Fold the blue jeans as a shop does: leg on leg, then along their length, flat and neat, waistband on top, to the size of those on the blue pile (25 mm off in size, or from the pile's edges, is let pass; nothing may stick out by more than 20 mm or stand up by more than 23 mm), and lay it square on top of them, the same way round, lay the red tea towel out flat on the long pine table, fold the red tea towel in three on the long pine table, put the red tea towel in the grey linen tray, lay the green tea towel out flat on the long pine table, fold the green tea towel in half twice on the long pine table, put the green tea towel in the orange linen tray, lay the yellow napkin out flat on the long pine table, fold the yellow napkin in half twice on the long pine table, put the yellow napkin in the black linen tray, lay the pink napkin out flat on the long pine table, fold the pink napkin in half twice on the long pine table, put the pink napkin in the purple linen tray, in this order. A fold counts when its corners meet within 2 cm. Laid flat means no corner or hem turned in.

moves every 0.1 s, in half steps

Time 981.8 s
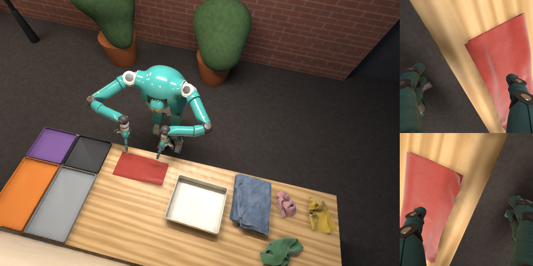C561 R380895443493595470485529595126t500425646i512575646m488574646e321840501 L456894424493595470437472428126t500575646i512426646m488426646e534843452

R495514487496524493500e502506500 L498522490502470508500
R495522489498524492500 L498526490502470510500
R497530488498524492500 L497530488502468510500
R496540491498524492500 L495536489502468510500
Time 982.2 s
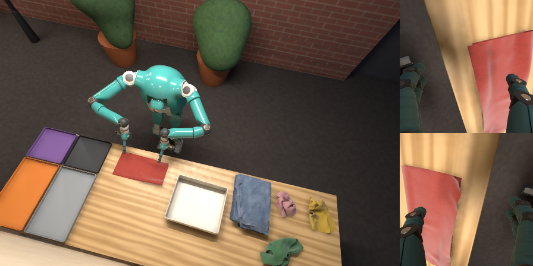C561 R379900441493595470504530595126t500425646i512575646m488574646e322843501 L456900421493595470457470414126t500575646i512426646m488426646e533848452

R496544491498524492500 L494542493500470510500
R497548495499524494500 L497546495500472510500e497526507
R497552497497520495500 L499550496502474508500
R500554498497512497500 L501554498501484504500
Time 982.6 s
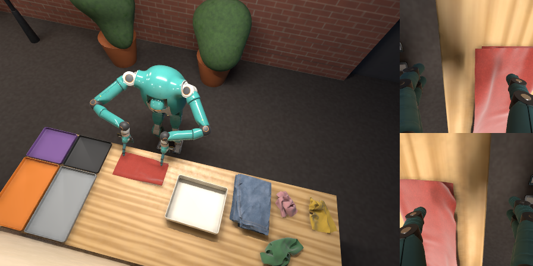C561 R378911440493595470521531593126t500425646i512575646m488574646e323850502 L455911420494595470477469408126t500575646i512426646m488426646e532854454

R500554498 L500556498
R500544500 L500546498
R500532502 L500532500
R500516502 L500516500
